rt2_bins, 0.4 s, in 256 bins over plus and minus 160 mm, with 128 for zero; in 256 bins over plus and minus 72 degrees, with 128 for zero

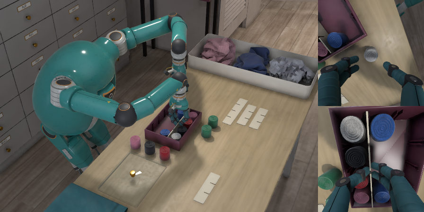R 523 4 59, 1 0 -100, -100 9 0, 0, tips 0 -10 147, 12 7 147, -12 7 147. L 446 193 107, 1 0 -100, -79 61 -1, 55, tips 0 37 145, 12 -36 147, -12 -35 146. Base. Camera 1045 -1312 1262, -34 71 -62, 91 41 -2

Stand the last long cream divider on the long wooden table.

0 130 123 178 128 126 128 255 128 138 124 128 121 125 128 120 125 132 121 127 128 127 153 142 128 128 128 128 128 128 128 128 128 128 128 128
